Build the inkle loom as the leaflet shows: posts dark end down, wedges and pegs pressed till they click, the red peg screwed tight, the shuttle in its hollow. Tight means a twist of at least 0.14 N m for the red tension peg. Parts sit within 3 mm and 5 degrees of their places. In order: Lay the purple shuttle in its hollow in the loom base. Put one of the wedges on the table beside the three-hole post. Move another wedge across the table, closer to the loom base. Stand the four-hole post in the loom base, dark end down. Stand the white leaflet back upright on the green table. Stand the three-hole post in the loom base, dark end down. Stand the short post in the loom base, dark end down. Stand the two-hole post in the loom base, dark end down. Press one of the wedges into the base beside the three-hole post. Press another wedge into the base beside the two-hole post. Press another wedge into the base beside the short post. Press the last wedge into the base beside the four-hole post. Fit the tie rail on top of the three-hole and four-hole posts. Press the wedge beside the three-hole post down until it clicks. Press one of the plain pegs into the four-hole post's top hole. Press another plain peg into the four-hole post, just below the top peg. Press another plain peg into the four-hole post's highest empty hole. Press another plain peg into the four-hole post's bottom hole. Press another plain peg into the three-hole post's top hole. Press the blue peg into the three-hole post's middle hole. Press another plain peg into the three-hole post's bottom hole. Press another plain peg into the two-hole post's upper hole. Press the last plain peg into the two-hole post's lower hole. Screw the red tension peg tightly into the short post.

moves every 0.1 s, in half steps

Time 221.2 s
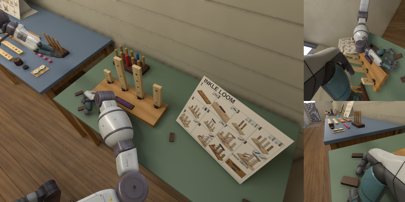C553 R393715396446582481467500594024t525527633i525589635m509554592e475680278 L371639431544582537426510566037t521481653i521403655m509446593e231637400

R500506500
R500500500
Rt499499501i499500501
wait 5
R500504500
Rt500500499i500501500
hold
hold
hold
Rt500501501i500499501
Rt500504501i500496501
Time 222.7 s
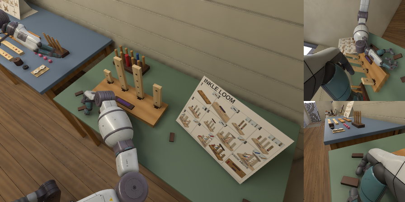C553 R393715396446582481467500594024t524527633i525589635m509554592e475680278 L371639431544582537426510566037t521481653i521403655m509446593e231637400

hold
Rt500505500i501495500
Ri500495500
Ri500495500
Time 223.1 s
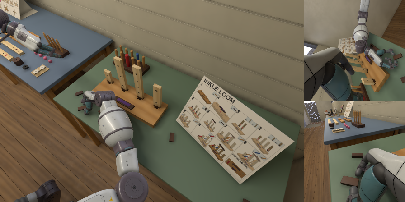C553 R393715396446582481467500594017t525531633i526584635m509554592e475680278 L371639431544582537426510566037t521481653i521403655m509446593e231637400

Rt499502500i500495500
Rt499503500i501495500
Rt499503500i501495500
Rt499504500i501495500
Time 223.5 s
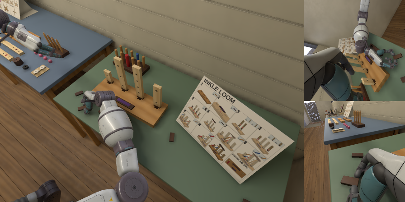C553 R393715396446582481467500594012t525533633i526578635m509554592e475680278 L371639431544582537426510566037t521481653i521403655m509446593e231637400

Rt499504500i500495500
Rt499501499i500498499
Rt500506497i501494496m500500498
Rt500511495i502490494m500499496
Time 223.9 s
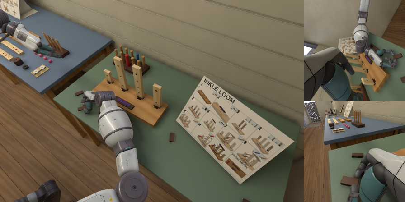C553 R393715396446582481467500594009t525535633i527575635m509554592e475680278 L371639431544582537426510566037t521481653i521403655m509446593e231637400

Rt500513495i502488494
R500498500t500508497i502491496m500500496
R500482500t500509496i502490495m500500496
R501460502499498498500t501508497i502491495m500500496
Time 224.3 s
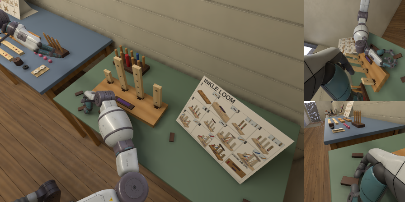C553 R393714396446582481467500594007t525536633i527575635m509554587e475680278 L371639431544582537426510566037t521481653i521403655m509446593e231637400

R508440504505496492500t500504498i501495497m500500496
R515434507511492483500t500503499m500500496
R525440510516488475500m500500496e514438514
R527446515519486471500i501494497e513436517
